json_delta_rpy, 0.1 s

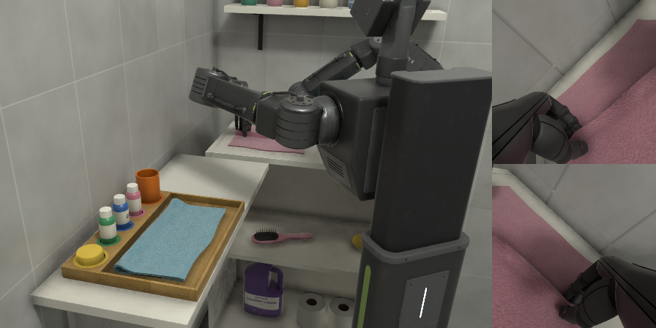R 558 -47 14, 1 0 -100, 82 -58 1, 8, tips 13 27 105, 18 46 106, 3 49 105, -11 45 103, -23 53 92. L 667 109 14, 0 0 -100, -82 58 0, 8, tips 12 -28 105, 18 -50 105, 3 -47 105, -11 -46 102, -23 -47 92. Base. Camera -769 640 538, 86 -32 -39, -34 -94 2

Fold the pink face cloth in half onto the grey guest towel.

{"right": {"grip": 0.00, "thumb": {"thumb_x": 0.0, "thumb_y": 2.1, "thumb_z": -0.3}, "index": {"index_x": 0.1, "index_y": -1.6, "index_z": -0.5}, "middle": {"middle_x": 0.0, "middle_y": -1.6, "middle_z": 0.0}, "ring": {"ring_x": 0.0, "ring_y": -1.8, "ring_z": 0.1}, "little": {"little_x": -0.1, "little_y": -1.8, "little_z": 0.0}}, "left": {"grip": 0.00, "index": {"index_x": 0.0, "index_y": 1.3, "index_z": 0.0}, "middle": {"middle_x": 0.0, "middle_y": 1.4, "middle_z": 0.0}, "ring": {"ring_x": 0.0, "ring_y": 2.0, "ring_z": 0.1}, "little": {"little_x": -0.1, "little_y": 1.5, "little_z": 0.0}}}
